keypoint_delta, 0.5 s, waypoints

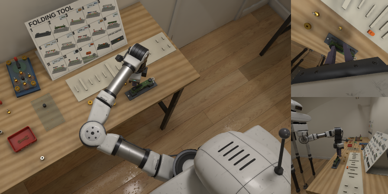R 73 1213 658, 0 100 0, 17 0 99, 24. Base. Camera 2143, 9 90 43, 100 -10 0

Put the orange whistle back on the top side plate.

R506499530540499509456499490 B500500500
